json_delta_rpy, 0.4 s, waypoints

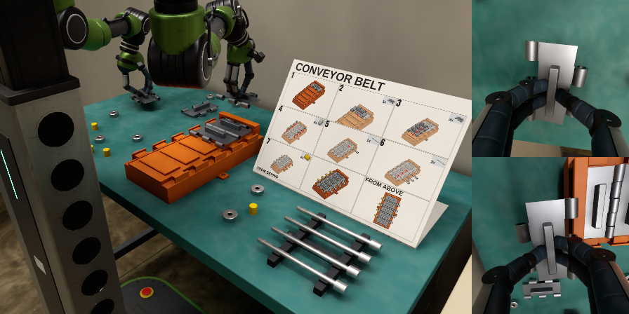R 456 -38 976, -3 0 -100, -100 -2 3, 6, tips 0 -12 145, 12 11 146, -12 11 146. L 392 357 897, 25 -7 -97, -93 25 -26, 6, tips 0 13 144, 12 -10 146, -12 -10 146. Base. Camera -366 -756 1379, 65 58 -50, 67 -75 0

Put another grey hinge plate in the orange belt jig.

{"right": {"position": {"x": -141.4, "y": -27.7, "z": 8.9}, "rotation": {"roll": -0.2, "pitch": 0.7, "yaw": -0.7}, "grip": 0.00, "thumb": {"thumb_x": 0.0, "thumb_y": 21.1, "thumb_z": -10.6}, "index": {"index_x": 0.0, "index_y": -17.2, "index_z": -7.7}, "middle": {"middle_x": 0.0, "middle_y": -16.6, "middle_z": -7.5}}, "left": {"position": {"x": 0.1, "y": 0.2, "z": 1.4}, "rotation": {"roll": 0.3, "pitch": -0.3, "yaw": 0.0}, "grip": 0.00, "thumb": {"thumb_x": 0.0, "thumb_y": -20.2, "thumb_z": -10.0}, "index": {"index_x": 0.0, "index_y": 14.8, "index_z": -7.3}, "middle": {"middle_x": 0.0, "middle_y": 15.8, "middle_z": -7.5}}, "base": {"forward": -0.2, "left": 0.0, "turn_left": 0.0}}
